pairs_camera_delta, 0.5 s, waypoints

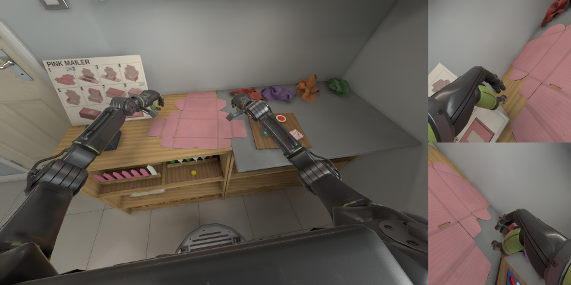R 117 -175 747, 1 19 98, -32 -93 18, 27, tips 15 26 124, 23 68 125, 6 68 125, -10 40 66, -21 39 59. L -282 -188 739, 1 19 98, -36 92 -18, 10, tips 15 -34 124, 24 -59 125, 6 -59 125, -10 -40 66, -21 -39 60. Base. Head -8 52. Camera 542, 0 -61 -79

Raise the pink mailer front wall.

R: position x=+0 y=-1 z=+8 grip=-14 thumb thumb_x=+0 thumb_y=+7 thumb_z=+0 index index_x=+0 index_y=-8 index_z=+0 middle middle_x=+0 middle_y=-7 middle_z=+0 ring ring_x=-1 ring_y=+0 ring_z=+0 little little_x=+0 little_y=+0 little_z=+0 | L: position x=+0 y=+5 z=+22 rotation rx=+0.0 ry=-0.2 rz=-0.1 thumb thumb_x=+0 thumb_y=-1 thumb_z=+0 index index_x=+0 index_y=-1 index_z=+0 middle middle_x=+0 middle_y=+0 middle_z=+0 ring ring_x=+0 ring_y=+0 ring_z=+0 little little_x=+0 little_y=+0 little_z=-1 | base forward=+0 left=+0 turn_left=+0.0
